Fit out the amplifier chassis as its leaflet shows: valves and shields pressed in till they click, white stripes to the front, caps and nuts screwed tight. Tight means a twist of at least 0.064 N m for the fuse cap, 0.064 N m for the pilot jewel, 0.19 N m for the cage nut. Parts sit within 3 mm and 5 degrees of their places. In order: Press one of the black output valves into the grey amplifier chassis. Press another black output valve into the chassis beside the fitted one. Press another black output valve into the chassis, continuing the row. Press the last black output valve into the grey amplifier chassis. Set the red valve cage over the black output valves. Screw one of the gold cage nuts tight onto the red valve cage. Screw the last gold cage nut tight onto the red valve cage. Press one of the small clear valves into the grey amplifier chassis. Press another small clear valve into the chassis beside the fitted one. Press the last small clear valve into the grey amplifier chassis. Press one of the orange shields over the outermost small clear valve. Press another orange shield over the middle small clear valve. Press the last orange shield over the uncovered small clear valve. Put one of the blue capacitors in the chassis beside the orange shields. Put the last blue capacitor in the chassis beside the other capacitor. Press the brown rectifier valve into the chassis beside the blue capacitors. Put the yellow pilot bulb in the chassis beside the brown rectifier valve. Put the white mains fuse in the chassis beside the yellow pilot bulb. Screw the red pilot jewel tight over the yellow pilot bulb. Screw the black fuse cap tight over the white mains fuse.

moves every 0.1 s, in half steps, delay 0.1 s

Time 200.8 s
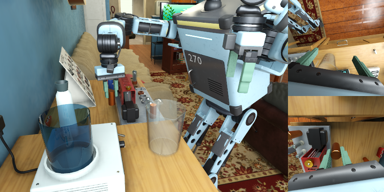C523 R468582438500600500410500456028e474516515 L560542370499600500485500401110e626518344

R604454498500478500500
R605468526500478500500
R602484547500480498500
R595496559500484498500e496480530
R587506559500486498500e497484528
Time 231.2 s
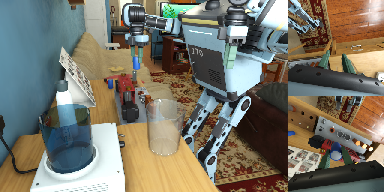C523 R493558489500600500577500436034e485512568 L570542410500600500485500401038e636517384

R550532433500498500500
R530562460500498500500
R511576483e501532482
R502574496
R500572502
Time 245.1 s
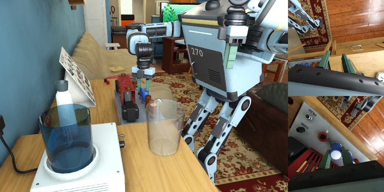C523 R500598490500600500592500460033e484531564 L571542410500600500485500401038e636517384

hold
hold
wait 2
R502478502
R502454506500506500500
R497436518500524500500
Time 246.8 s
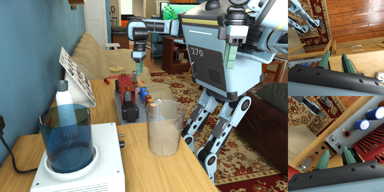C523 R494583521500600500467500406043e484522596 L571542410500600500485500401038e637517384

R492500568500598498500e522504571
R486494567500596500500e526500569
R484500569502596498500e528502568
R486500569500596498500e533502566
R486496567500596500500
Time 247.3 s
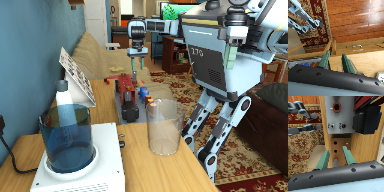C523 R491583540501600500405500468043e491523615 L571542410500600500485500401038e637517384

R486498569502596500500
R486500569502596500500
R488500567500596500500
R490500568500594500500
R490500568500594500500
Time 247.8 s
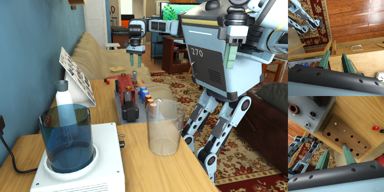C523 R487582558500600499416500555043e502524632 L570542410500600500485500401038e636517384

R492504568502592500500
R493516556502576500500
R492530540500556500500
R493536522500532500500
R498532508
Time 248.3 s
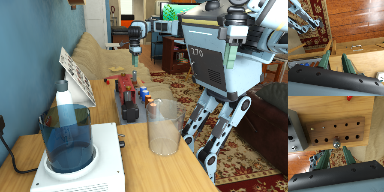C523 R485587573500600500470501595043e513526644 L571542410500600500485500401038e636517384

R500520500
hold
R500500500500500500500
hold
R500502500500500500503
R498520498e494496496
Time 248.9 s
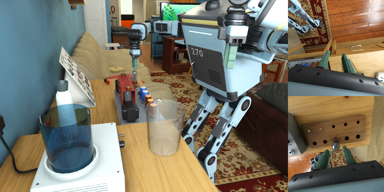C523 R485590573500600500472500596043e514527644 L571542410500600500485500401038e636517384

R498540498
R500554498
R502560500
R500550500
R498536500
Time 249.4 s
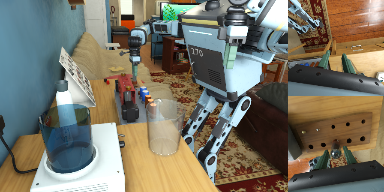C523 R485603573500600500472500596046e512529643 L571542410500600500485500401038e636517384

R498518500
R500506500
hold
hold
R500500500500500500481
hold
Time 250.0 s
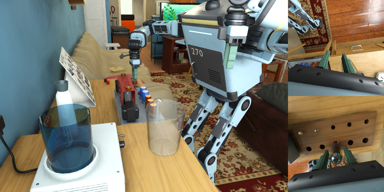C523 R485606573500600500472500596046e511530642 L571542410500600500485500401038e636517384

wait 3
R500500500500500500494
hold
hold
R500480500
R500460498500496500500
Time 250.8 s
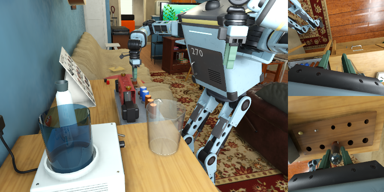C523 R485606573500600500472500596032e511530642 L571542410500600500485500401038e636517384

R501438486500480500500
R503426474500460500500
R506436458500436500500
R509458446500418500500e462486462
R509476440500410500500e456484456
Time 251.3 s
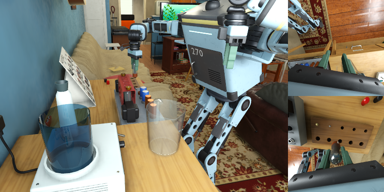C523 R486590566500600500439500579032e510527640 L571542410500600500485500401038e636517384

R507484440500410500500
R511490443500410500500
R513488443500408500500
R511490443500408500500
R509490442500410500500e467490448
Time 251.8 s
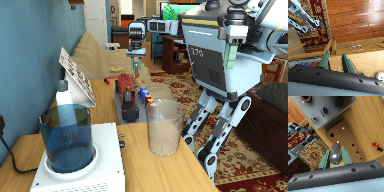C523 R489586550500600500400500506032e498524628 L571542410500600500485500401038e636517384

R509490442500410500500e469488446
R509488442500408500500e471490446
R509490442500410500500e473494446
R509490442498408500500e475492441
R511492443500408500500
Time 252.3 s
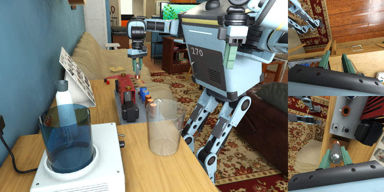C523 R491583534500600500430500429032e490522613 L571542410500600500485500401038e637517384

R511490443500408500500
R509488442500410500500
R509492444500410500500
R509490442500408500500e489492441
R509490442500408500500e491490439
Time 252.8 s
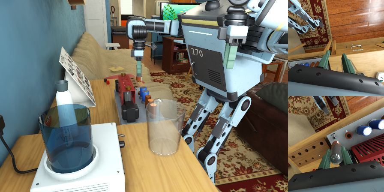C523 R494581519500600500508500400032e485521597 L570542410500600500485500401038e636517384

R511492443500410500500e493494442
R511502446500414500500e493504446
R508516456498432500500e496508456
R506536470500452500500
R501536484500474500500
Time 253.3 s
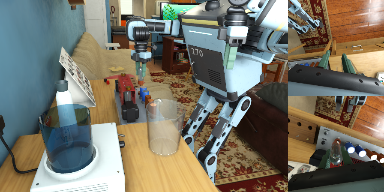C523 R496582505500600500573500432032e483521582 L571542410500600500485500401038e636517384

R500532496
R500516500
hold
R500500502
hold
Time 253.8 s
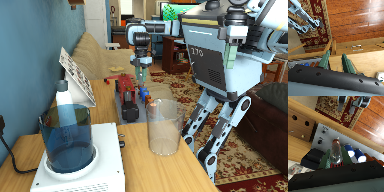C523 R497588504500600500578500437032e483524579 L571542410500600500485500401038e636517384

R500500500
hold
R500502498500498500500
R500504498500496500500
R500510498500494500500
R500514498
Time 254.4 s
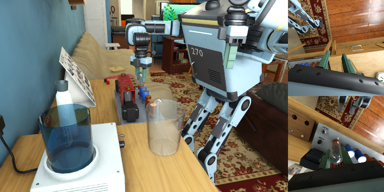C523 R497588504500600500579500439032e483525579 L571542410500600500485500401038e636517384

R500516500
R500518500
R502516500
hold
hold
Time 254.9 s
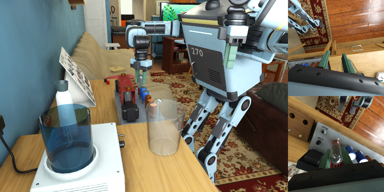C523 R497592504500600500580500440032e483527579 L571542410500600500485500401038e637517384

R502512500
R502516500
R502520500
R502524500
R502526500
R502524500
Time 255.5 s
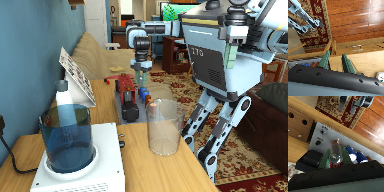C523 R497593504499600500580501440032e483527579 L571542410500600500485500401038e636517384

R502526500
R502524500
R502516500
R502508500
R502502500
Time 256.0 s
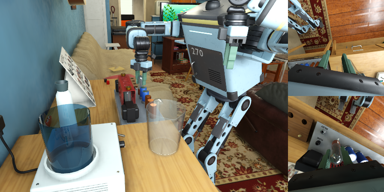C523 R497593504499600500580500440032e483528579 L571542410500600500485500401038e636517384

R502498500
hold
hold
R502498500500500500514
R502498500500500500511
hold
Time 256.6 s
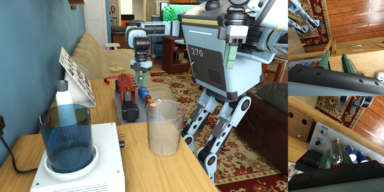C523 R497593504500600500580500440039e483528579 L570542410500600500485500401038e636517384

hold
hold
hold
R500478500
R502452500
R500422502500502500500
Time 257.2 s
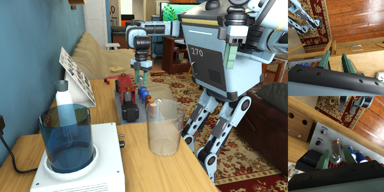C523 R497591504500600500580500440043e483527579 L570542410500600500485500401038e636517384

R493406510500508498500e503448514
R474432541500526500500
R456476572500546500500
R447526589500556498500
R443558593500558500500
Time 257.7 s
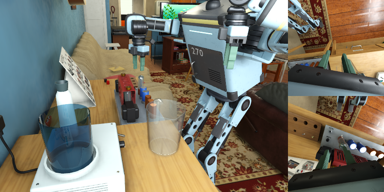C523 R492574512500600500567500426043e484518589 L571542410500600500485500401038e637517384

R441576593502558500500
R443578589500558500500e524530579
R452580576500548500500
R465582558500536500500
R480582535500522500500
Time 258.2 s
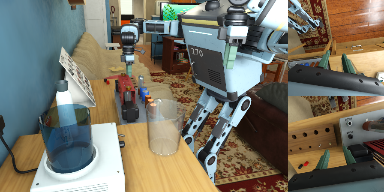C523 R477593535500600500521500402043e489527611 L571542410500600500485500401038e636517384

R491580516502510500500
R498562504500504502500
R500542500
R500520500500500500500
hold
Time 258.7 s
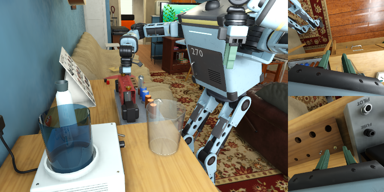C523 R474611540500600500510500401043e490534613 L570542410500600500485500401038e636517384

hold
R502512500500500500483
R502524502
R502526504
R500520502
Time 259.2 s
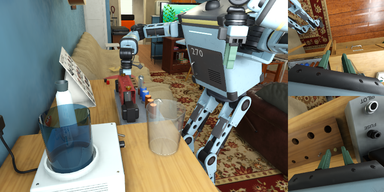C523 R475614540500600500511500401027e490536612 L571542410500600500485500401038e636517384

R500512500
hold
hold
R500500502
R498500504
R498500504
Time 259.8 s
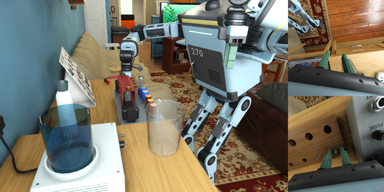C523 R474617541500600500511500401026e490537612 L571542410500600500485500401038e636517384

hold
hold
hold
R500500500500500502482
Re500492500
R500500502500500500500
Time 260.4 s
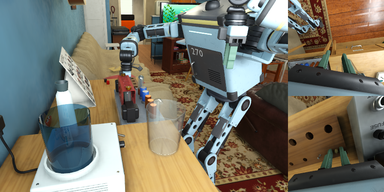C523 R474617541500600500511500401016e490537612 L571542410500600500485500401038e636517384

hold
hold
R500500502500500500497
hold
hold
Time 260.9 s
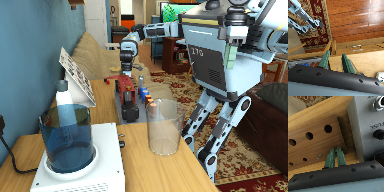C523 R474617541500600500511500401010e490536612 L571542410500600500485500401038e637517384

hold
R502482500
R502462498
R506438494500508500500
R515424489500520500500
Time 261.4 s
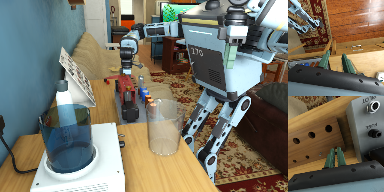C523 R475612541500600500510500400009e491535613 L570542410500600500485500401038e637517384

R534422472500542500500
R550432457500564498500e486472471
R561448449500578498500
R565464447502584500500
R563474447500580500500
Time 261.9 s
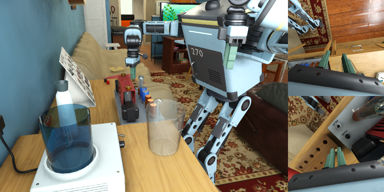C523 R486594531500600500459500409009e488528609 L571542410500600500485500401038e636517384

R555484449500572500500
R540510462500554498500
R527532477500534500500
R515538489500518500500
R504530496
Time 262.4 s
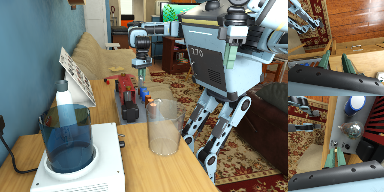C523 R498595521500600501420500440009e485530597 L571542410500600500485500401038e636517384

R500516498
R500506500
hold
hold
R500502502
R502504504498500500500
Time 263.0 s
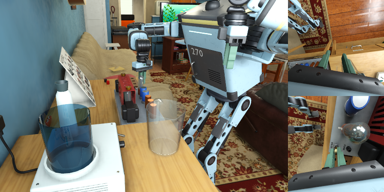C523 R498598521500600500419500441009e485532596 L571542410500600500485500401038e636517384

R502510504
R502512502
R500508500
hold
hold
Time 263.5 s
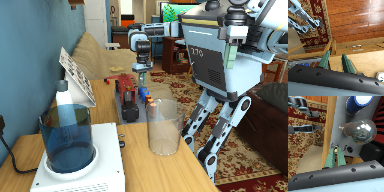C523 R498601522500600500419500441009e485533597 L571542410500600500485500401038e636517384

hold
R500502500
R502506500
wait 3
R500500500
R500502500
R500506500
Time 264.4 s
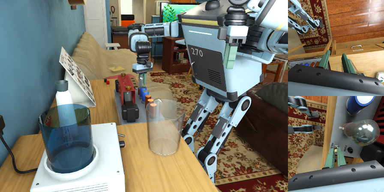C523 R498601522500600499419500441009e485534597 L571542410500600500485500401038e636517384

R500510500e500496496
R500508500e500496496
R502506500
hold
hold
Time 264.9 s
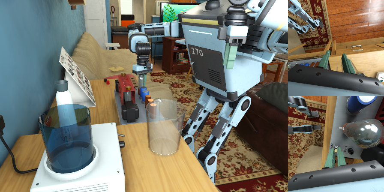C523 R498603522500600500419499441009e485534597 L571542410500600500485500401038e637517384

hold
R502500502500500500513
hold
hold
hold
R498500498
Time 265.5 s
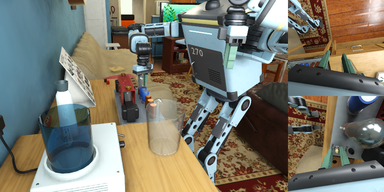C523 R499603522500600499419499441022e485534597 L571542410500600500485500401038e637517384

hold
hold
hold
R498480502
R494464508502496500500
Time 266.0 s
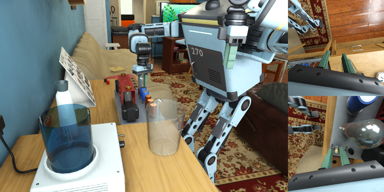C523 R499603522500600500419500441022e485534597 L571542410500600500485500401038e637517384

R472470533502486500500
R449488561500476498500
R431504584500470498500
R423516596500466500500
R423522598500466500500
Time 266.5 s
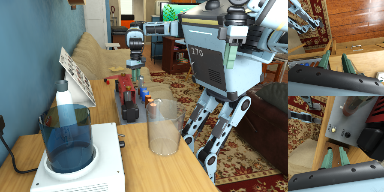C523 R487599536500600500432500427022e489530609 L571542410500600500485500401038e637517384

R427522590500466500500e535494566
R444528571500472502500
R459536550500480502500
R479538525
R492534506
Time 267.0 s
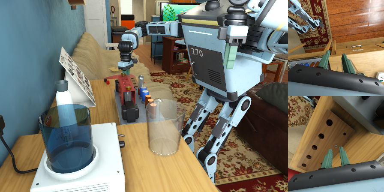C523 R471607555500600500451500413022e497531625 L571542410500600500485500401038e636517384

R500520498
hold
R500500500
hold
R500502500
R500512500
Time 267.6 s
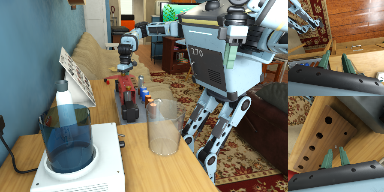C523 R471610555500600500452500413022e497533625 L571542410500600500485500401038e636517384

R502524500
R502526500
R500520500
R500510502
hold
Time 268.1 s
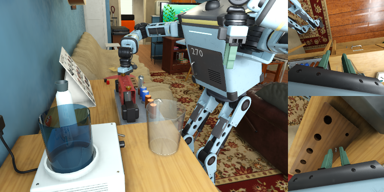C523 R471615555500600500452500413022e496534624 L571542410500600500485500401038e636517384

R500500500
hold
hold
hold
R500500500500498500478
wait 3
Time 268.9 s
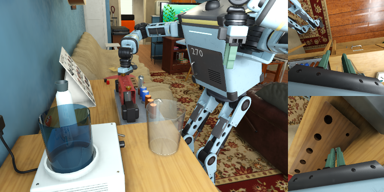C523 R471616555500600500452500412006e496535624 L571542410500600500485500401038e636517384

hold
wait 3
R500480500
R500458498
R505434488
R511420475e493472490
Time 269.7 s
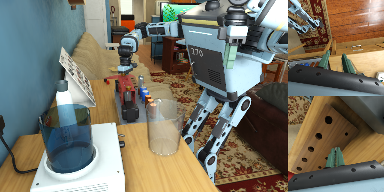C523 R471611555500600500452499412005e497533625 L570542410500600500485500401038e636517384

R521420447502496498500e480468471
R532430424502494498500e467474444
R539444408500494500500e464482432
R541456402500494500500e462484420
R539466404500494500500e466486416
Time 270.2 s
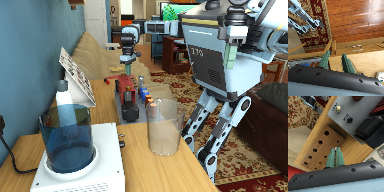C523 R478592539500600500455500411005e491526615 L571542410500600500485500401038e636517384

R533474408500494500500e472490416
R524508433500494500500e481502435
R516542461
R507546484
R502532494498500500500
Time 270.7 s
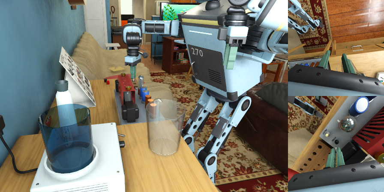C523 R486591519500600501460501408005e484526596 L571542410500600500485500401038e636517384

R500518500
hold
hold
hold
R502502500
R504506498
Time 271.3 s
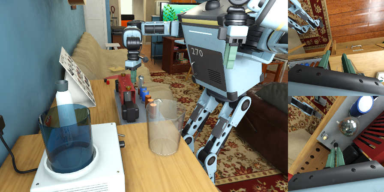C523 R486595519500600500460500408005e484528595 L571542410500600500485500401038e636517384

R504508498
R502510500
R500508500
R498506502
R498506502
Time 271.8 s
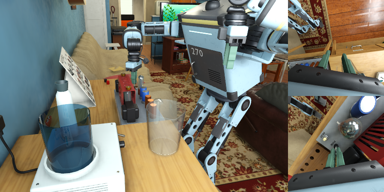C523 R486597518500600500460500408005e484529595 L571542410500600500485500401038e636517384

hold
hold
R500498502
R500492502
R500490500
hold
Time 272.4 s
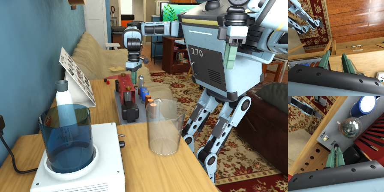C523 R486596519500600500460500408005e484529595 L570542410500600500485500401038e636517384

hold
R500502500
R500506500
R500508500
R500508500
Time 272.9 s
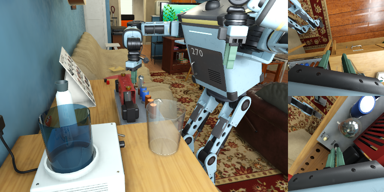C523 R486597519500600500460500408005e484529595 L571542410500600500485500401038e636517384

R502508498
hold
hold
hold
R500498500
R500492500
